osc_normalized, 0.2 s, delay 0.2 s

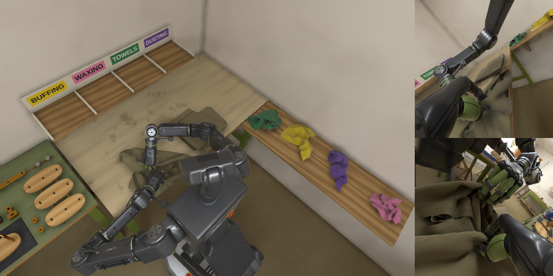R 424 -20 35, -5 6 -100, -64 77 8, 2, tips 15 33 124, 21 50 126, 4 50 127, -12 47 122, -27 49 109. L 312 3 90, 18 -38 -91, -37 83 -42, 0, tips 15 -36 125, 22 -50 126, 9 -53 126, -12 -47 121, -28 -49 109. Base. Camera -154 280 1318, 33 -43 -84, -72 -69 7

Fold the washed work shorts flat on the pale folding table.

[0.023, -0.023, 0.092, -0.002, 0.001, -0.020, 1.00, 0.000, 0.000, 0.000, 0.000, 0.000, 0.000, 0.000, 0.000, 0.000, 0.000, 0.000, 0.000, 0.000, 0.000, 0.000, 0.004, 0.023, 0.014, 0.000, 0.000, 0.000, 1.00, 0.000, 0.000, 0.000, 0.000, 0.000, 0.000, 0.000, 0.000, 0.000, 0.000, 0.000, 0.000, 0.000, 0.000, 0.000, 0.000, 0.000, 0.000]
